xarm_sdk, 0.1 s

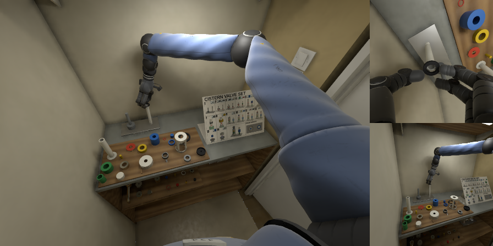R 895 90 1007, 1 28 -96, -89 43 12, 23, tips 0 -25 159, 15 24 161, -15 18 159. Camera 139 -19 1544, 70 -14 -70, -19 -98 0
arm.set_servo_cartesian([895.2, 89.6, 1006.9, 172.8, 14.9, -117.5])
arm.set_gripper_position(131)
arm.move_thumb(0.0, -24.8, 159.3)
arm.move_index(15.2, 24.2, 160.9)
arm.move_middle(-15.2, 18.2, 159.0)

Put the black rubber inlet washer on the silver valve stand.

arm.set_servo_cartesian([895.4, 90.1, 1002.0, 172.8, 14.8, -117.5])
arm.set_gripper_position(47)
arm.move_thumb(0.0, -21.9, 157.8)
arm.move_index(15.2, 19.1, 158.9)
arm.move_middle(-15.2, 18.0, 158.6)
